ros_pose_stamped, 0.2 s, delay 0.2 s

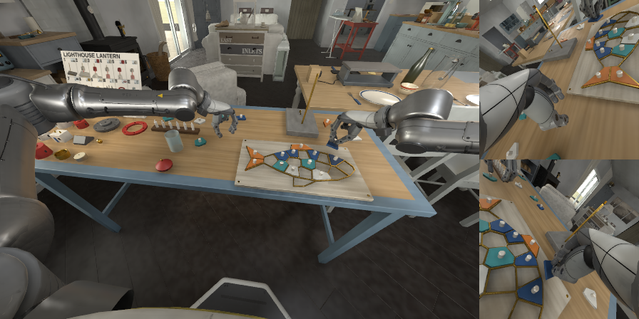R 640 -284 73, 15 8 -98, 83 54 17, 2, tips 17 40 134, 26 57 135, 7 60 135, -11 47 60. L 645 129 65, 4 -4 -100, -69 72 -5, 35, tips 14 -25 134, 25 -76 135, 7 -77 136, -11 -43 71. Base. Head 7 45. Camera 135 10 441, 69 9 -71, 13 -99 0
right_pose: {position: {x: 0.6403, y: -0.2836, z: 0.0725}, orientation: {x: 0.475, y: 0.875, z: 0.074, w: 0.047}}
right_gripper: {position: 0.0018}
right_thumb: {thumb_x: 0.0169, thumb_y: 0.0404, thumb_z: 0.1338}
right_index: {index_x: 0.0256, index_y: 0.0568, index_z: 0.1353}
right_middle: {middle_x: 0.0066, middle_y: 0.0599, middle_z: 0.1348}
right_ring: {ring_x: -0.0107, ring_y: 0.0468, ring_z: 0.0604}
left_pose: {position: {x: 0.6453, y: 0.1287, z: 0.0649}, orientation: {x: -0.375, y: 0.927, z: -0.023, w: 0.010}}
left_gripper: {position: 0.0350}
left_thumb: {thumb_x: 0.0144, thumb_y: -0.0250, thumb_z: 0.1342}
left_index: {index_x: 0.0253, index_y: -0.0759, index_z: 0.1354}
left_middle: {middle_x: 0.0067, middle_y: -0.0766, middle_z: 0.1355}
left_ring: {ring_x: -0.0107, ring_y: -0.0434, ring_z: 0.0709}
base: {forward: 0.0000, left: 0.0000, turn_left: 0.000}
head: {pan: 0.126, tilt: 0.792}

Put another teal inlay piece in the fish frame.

right_pose: {position: {x: 0.6061, y: -0.2589, z: 0.0565}, orientation: {x: 0.414, y: 0.906, z: 0.082, w: 0.046}}
right_gripper: {position: 0.0000}
right_thumb: {thumb_x: 0.0159, thumb_y: 0.0525, thumb_z: 0.1298}
right_index: {index_x: 0.0240, index_y: 0.0509, index_z: 0.1331}
right_middle: {middle_x: 0.0064, middle_y: 0.0541, middle_z: 0.1320}
right_ring: {ring_x: -0.0107, ring_y: 0.0462, ring_z: 0.0605}
left_pose: {position: {x: 0.6533, y: 0.2190, z: 0.0602}, orientation: {x: -0.562, y: 0.827, z: -0.024, w: 0.018}}
left_gripper: {position: 0.0355}
left_thumb: {thumb_x: 0.0137, thumb_y: -0.0243, thumb_z: 0.1341}
left_index: {index_x: 0.0255, index_y: -0.0765, index_z: 0.1359}
left_middle: {middle_x: 0.0067, middle_y: -0.0768, middle_z: 0.1356}
left_ring: {ring_x: -0.0107, ring_y: -0.0437, ring_z: 0.0702}
